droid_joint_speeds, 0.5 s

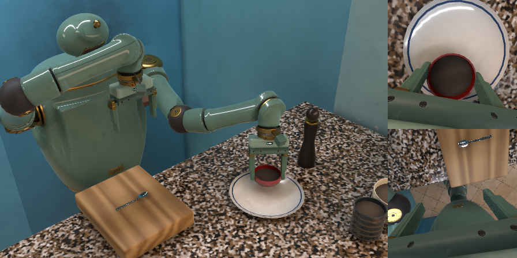R joints 125 14 -87 89 -100 125 -144, 348 -15 236, 0 0 -100, 0 -100 0, 110. L joints 79 -18 54 61 84 135 63, 610 262 50, 23 -19 -96, -62 -79 1, 79. Torso joints 656. Camera 1272 -523 851, -67 52 -53, 63 78 -3

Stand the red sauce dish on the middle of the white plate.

[0.00, 0.00, 0.00, 0.00, 0.00, 0.00, 0.00, 0.00, 0.06, 0.08, -0.02, -0.49, 0.36, -0.41, 0.50, 0.37, 0.000]
